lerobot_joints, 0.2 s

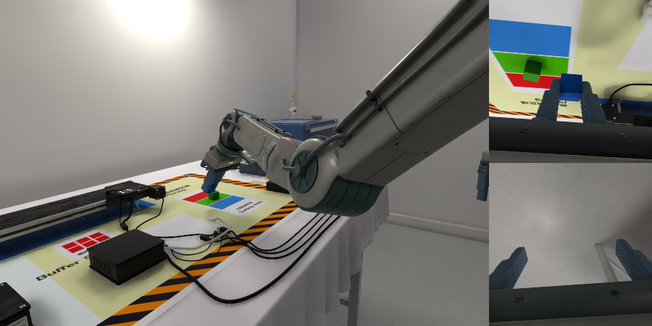R joints 25 0 89 0 -114 0, 600 -239 30, 0 0 -100, 0 100 0, 110. L joints 39 21 60 -3 -73 36, 764 541 66, 39 40 -83, -71 71 1, 24. Torso joints 726. Camera -12 560 289, 97 -15 -20, -16 -99 -3
{"right_j1.pos": 24.8, "right_j2.pos": -0.1, "right_j3.pos": 89.4, "right_j4.pos": -0.2, "right_j5.pos": -114.1, "right_j6.pos": 0.0, "right_grip.pos": 100, "left_j1.pos": 39.4, "left_j2.pos": 21.0, "left_j3.pos": 60.0, "left_j4.pos": -3.3, "left_j5.pos": -72.8, "left_j6.pos": 35.7, "left_grip.pos": 22, "t1.pos": 725.9}

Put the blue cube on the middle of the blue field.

{"right_j1.pos": 24.7, "right_j2.pos": -0.1, "right_j3.pos": 89.5, "right_j4.pos": -0.1, "right_j5.pos": -114.2, "right_j6.pos": 0.0, "right_grip.pos": 100, "left_j1.pos": 42.4, "left_j2.pos": 15.3, "left_j3.pos": 52.3, "left_j4.pos": -9.6, "left_j5.pos": -68.0, "left_j6.pos": 38.7, "left_grip.pos": 13, "t1.pos": 725.9}
